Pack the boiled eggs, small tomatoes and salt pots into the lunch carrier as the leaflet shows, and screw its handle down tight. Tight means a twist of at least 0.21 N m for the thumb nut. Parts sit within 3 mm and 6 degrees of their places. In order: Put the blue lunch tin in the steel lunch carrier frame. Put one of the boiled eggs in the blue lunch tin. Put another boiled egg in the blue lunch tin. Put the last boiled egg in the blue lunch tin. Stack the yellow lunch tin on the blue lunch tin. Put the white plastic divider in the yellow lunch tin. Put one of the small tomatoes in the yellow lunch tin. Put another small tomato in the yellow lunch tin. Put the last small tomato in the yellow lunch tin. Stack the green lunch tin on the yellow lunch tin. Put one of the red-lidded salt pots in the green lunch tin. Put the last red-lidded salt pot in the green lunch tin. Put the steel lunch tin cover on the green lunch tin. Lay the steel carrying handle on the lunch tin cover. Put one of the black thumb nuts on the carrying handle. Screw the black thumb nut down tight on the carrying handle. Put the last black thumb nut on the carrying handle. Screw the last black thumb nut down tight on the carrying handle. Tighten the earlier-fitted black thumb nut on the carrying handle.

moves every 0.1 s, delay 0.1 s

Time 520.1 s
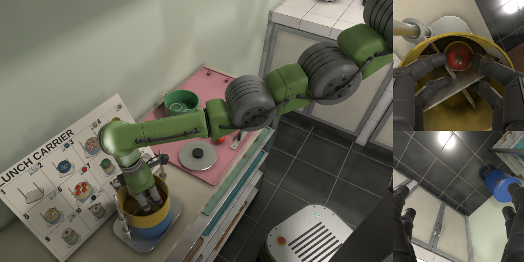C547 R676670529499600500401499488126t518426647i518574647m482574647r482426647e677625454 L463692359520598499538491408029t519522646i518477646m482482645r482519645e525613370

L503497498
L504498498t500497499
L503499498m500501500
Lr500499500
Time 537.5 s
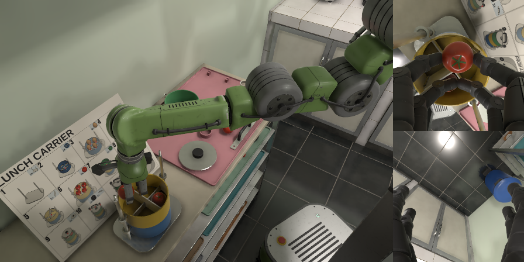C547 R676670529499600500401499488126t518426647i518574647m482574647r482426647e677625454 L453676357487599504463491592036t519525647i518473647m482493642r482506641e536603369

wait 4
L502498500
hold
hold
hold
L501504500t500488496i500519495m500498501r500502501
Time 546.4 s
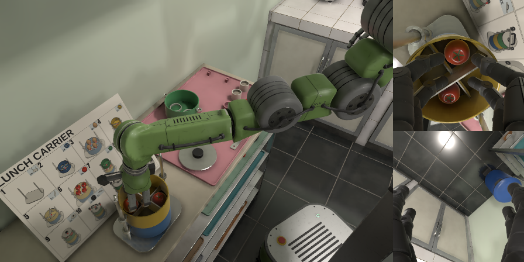C547 R676670529499600500401499488126t518426647i518574647m482574647r482426647e677625454 L453684357485599506464489593034t519524647i518474646m482477646r482523646e538611369

L499474500495501489500m500499500r500501500
L500483500497500492500
L501491500
hold
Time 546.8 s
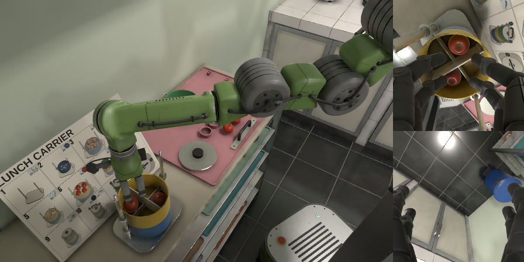C547 R676670529499600500401499488126t518426647i518574647m482574647r482426647e677625454 L453674357499600500463499593033t519524647i518475646m482476646r482524646e529600369

hold
hold
L501485500e500499501
L501471502e502499502
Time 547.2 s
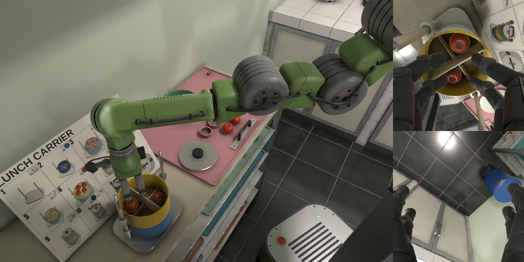C547 R676670529499600500401499488126t518426647i518574647m482574647r482426647e677625454 L453674357500600500463500593033t519524647i518475646m482476646r482524646e529600369

Re500500501 L504461506e504502504
L509459511t500503500i500498500m500497500r500503500
L516461519500496499500t500509500i500492500m500491500r500508500
L523467527500490499500t500509500i500491500m500490500r500509500
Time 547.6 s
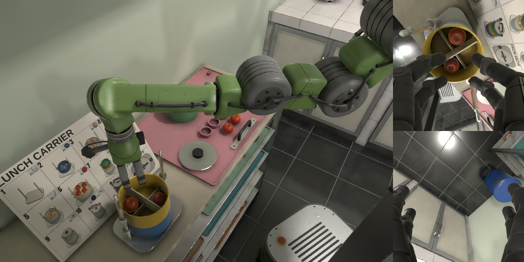C547 R676670529500600500401499488126t518426647i518574647m482574647r482426647e677625454 L454660359500600500463500593033t519525647i518475646m482476646r482525646e531600371

L530478536500486499500r500507500
L533487542500484500500i500496500
L535495545501484499500m500499500
L536499546501485499500
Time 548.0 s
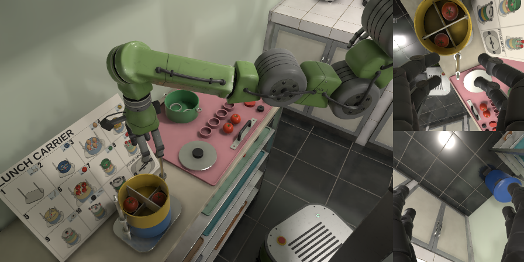C547 R676670529500600500401500488126t518426647i518574647m482574647r482426647e677625454 L465650373499600500448499585051t519533647i518467646m482466647r482533646e542600377

L537501545501485499500
L537502544501485499500
L536504544501485499500
L535507544501485499500
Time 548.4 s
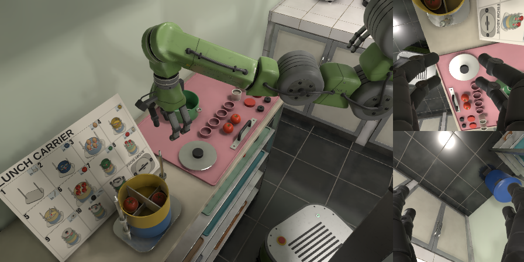C547 R676670529500600500401500488126t518426647i518574647m482574647r482426647e677625454 L479650392498600501431498572051t519533647i518466646m482466646r482534646e555606384

L534511545501484499500
L533514544500484500500
L533518544500486500500
L532521543501487500500
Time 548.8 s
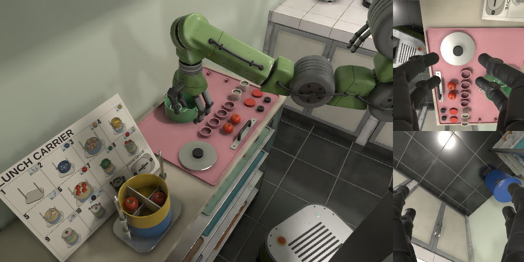C547 R676670529499600500401499488126t518426647i518574647m482574647r482426647e677625454 L493654411498600501416498555051t519533647i518466646m482466646r482534646e565612389

L532524540501488499500
L531526538501488499500
L530529537501488500500
L528531536501488500500
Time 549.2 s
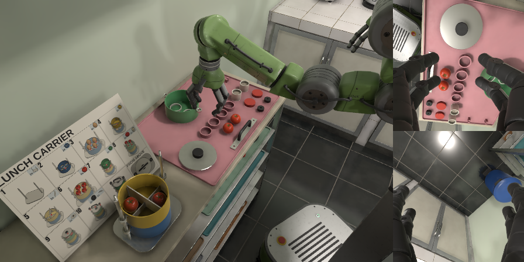C547 R676670529499600500401499488126t518426647i518574647m482574647r482426647e677625454 L505664428498600500408498539051t519533647i518466646m482466646r482534646e572621392

L529532536501488500500
L529532536501488500500
L529531536501488501500
L528530535501488501500
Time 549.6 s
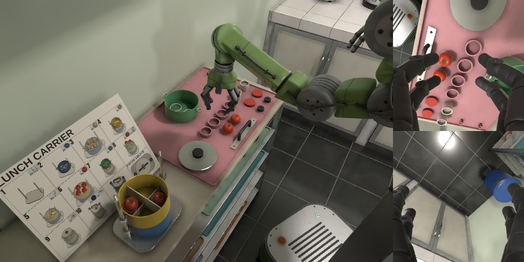C547 R676670529499600500401499488126t518426647i518574647m482574647r482426647e677625454 L517678444497600500403497522051t519533647i518466646m482466646r482534646e576630395

L527530534501488500500
L525531533501488500500
L523528530501490501500
L521524527501491501500
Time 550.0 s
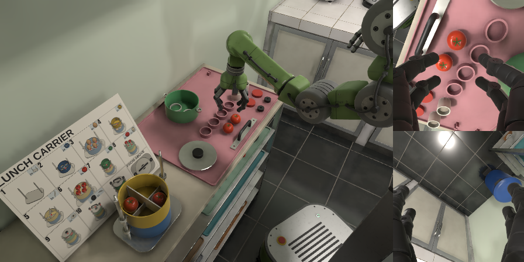C547 R677670529499600500401499488126t518426647i518574647m482574647r482426647e677625454 L528691458497600499400497505051t519533647i518466646m482466646r482534646e578636400

L516517520502493500500
L511512514502495500500
L506506506
L502502501
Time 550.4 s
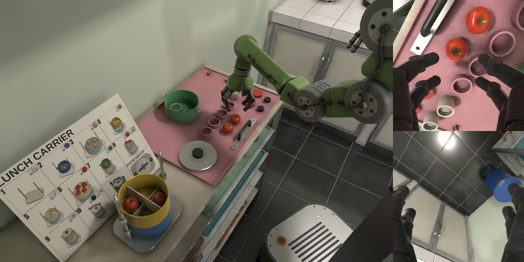C547 R676670529499600500401499488126t518426647i518574647m482574647r482426647e677625454 L535699468496600499400496494051t519533647i518466646m482466646r482534646e579639403

hold
hold
hold
hold
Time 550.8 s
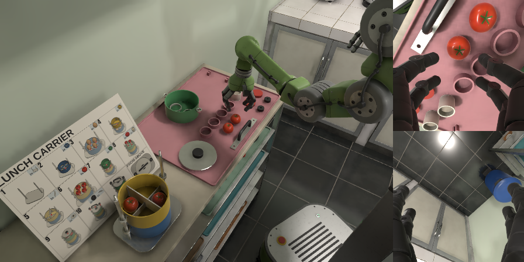C547 R677670529499600500401499488126t518426647i518574647m482574647r482426647e677625454 L535700468496600500400496494051t519533647i518466646m482466646r482534646e579639403

L499500499
hold
L499499498
hold
hold
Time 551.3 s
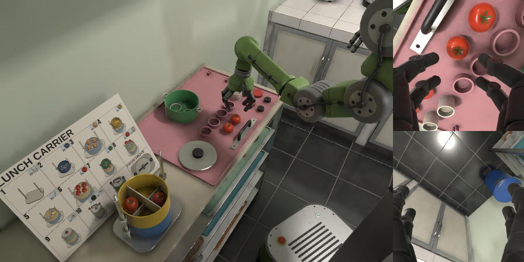C547 R677670529499600500401499488126t518426647i518574647m482574647r482426647e677625454 L535700468496600500400496494051t519533647i518466646m482466646r482534646e579639403

L500508501500499500500
L501516502
L501521502
L501521500
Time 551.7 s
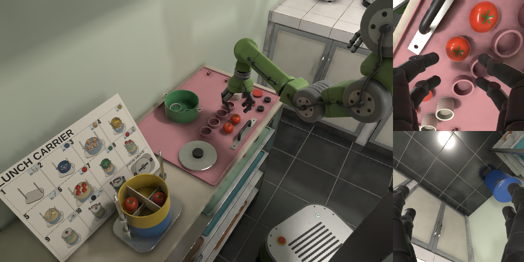C547 R677670529499600500401499488126t518426647i518574647m482574647r482426647e677625454 L535703469496600500400496493051t519533647i518466646m482466646r482534646e579640404

L501517499
L501511498
L500505499
hold
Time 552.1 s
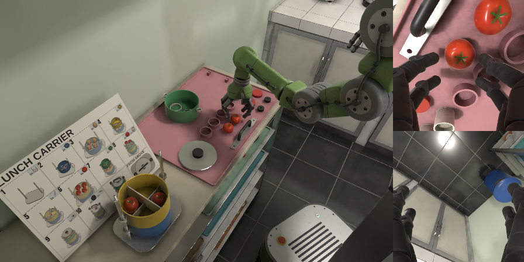C547 R676670529499600500401499488126t518426647i518574647m482574647r482426647e677625454 L535710469496600500400496493051t519533647i518466646m482466646r482534646e579641404

L500499499
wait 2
L499499499
Lt500497500i500503500m500503500r500498500
L499499499t500491500i500508500m500508500r500492500
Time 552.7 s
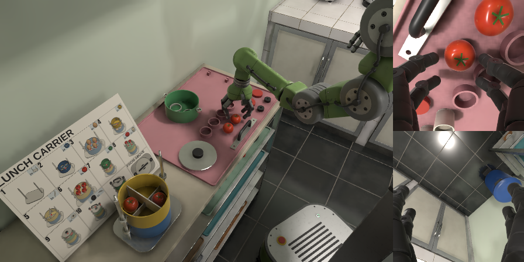C547 R677670529499600500401499488126t518426647i518574647m482574647r482426647e677625454 L535711469496600500400496493051t519533647i518466646m482466646r482534646e579642404

Lt500488500i500512500m500512500r500488500
Lt500487500i500512500m500512500r500488500
Lt500490500i500504500m500512500r500488500
Lt500497499m500502500r500498500
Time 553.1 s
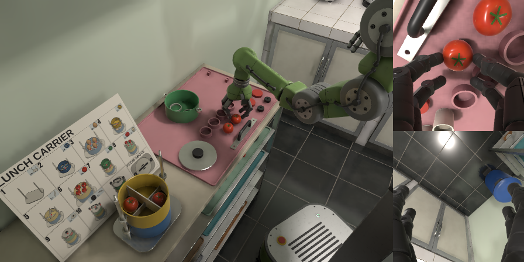C547 R677670529499600500401499488126t518426647i518574647m482574647r482426647e677625454 L535710469496600500400496493036t519525647i518473647m482476647r482524646e579641404

Lt500493497i500512497m500505498r500495498
Lt500489495i500521493m500511495r500490495
Lt500485494i500525491m500516493r500485493
Li500523492m500512495r500488495
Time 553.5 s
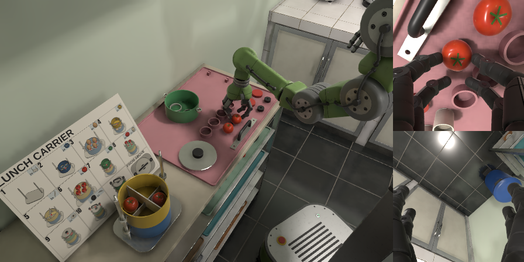C547 R677670529499600500401499488126t518426647i518574647m482574647r482426647e677625454 L535710469496600500400496493034t519523647i518473647m482484645r482516645e579641404

Lt500483494i500524492m500507497r500492497
Lm500503499r500496499
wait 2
L500498499
L500488499
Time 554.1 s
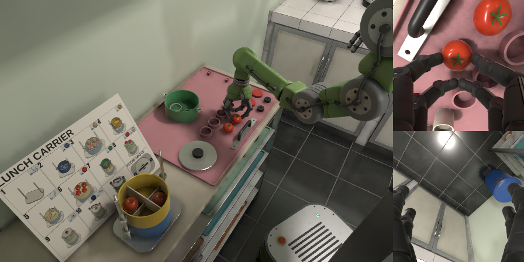C547 R677670529499600500401499488126t518426647i518574647m482574647r482426647e677625454 L535710469496600500400496493033t519523647i518474647m482493641r482506641e579641404

L501477499
L501475498
L501481497
L500489498
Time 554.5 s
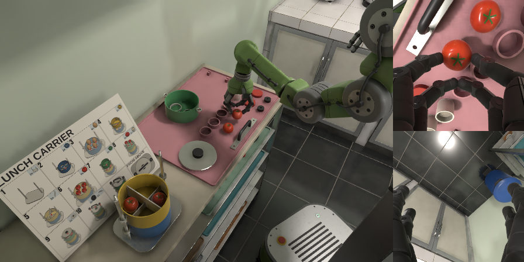C547 R676670529499600500401499488126t518426647i518574647m482574647r482426647e677625454 L535702469496600500400496493033t519523647i518474647m482493641r482506641e579640403

L500496499
hold
hold
L496486498
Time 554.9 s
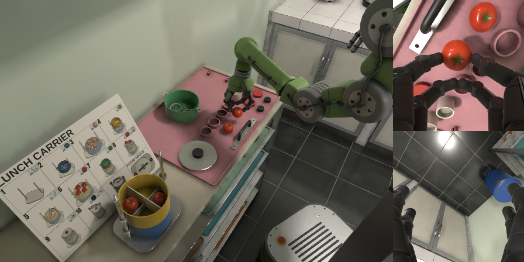C547 R676670529499600500401499488126t518426647i518574647m482574647r482426647e677625454 L535701469496600500400496493033t519523647i518474647m482493641r482506641e579640404

L490473495
L476469487
L462474480500499500500
L452478476
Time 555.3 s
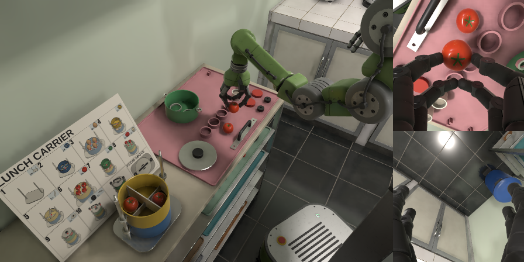C547 R677670529499600500401499488126t518426647i518574647m482574647r482426647e677625454 L528691465496600500400496493033t519523647i518474647m482493641r482506641e577637404

L448480475
L448480474500499500500
L450480474
L452480473
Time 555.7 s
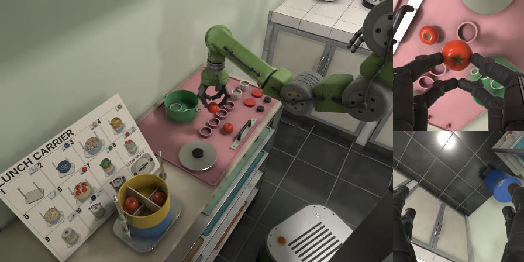C547 R676670529499600500401499488126t518426647i518574647m482574647r482426647e677625454 L507683455497600501400497492033t519523647i518474647m482493641r482506641e568632404

L455480471499499501500
L457479468
L459480465
L462480462500499500500
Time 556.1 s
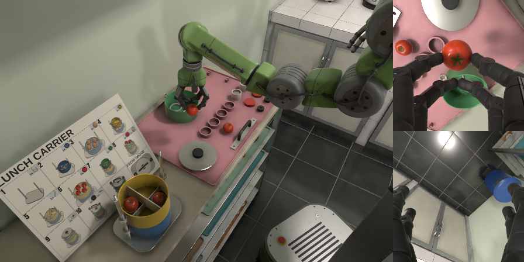C547 R676670529499600500401499488126t518426647i518574647m482574647r482426647e677625454 L489675443496600500400496491033t519523647i518474647m482493641r482506641e557626404

L465480459
L467479455500499501500
L470480452
L476481449499499500500
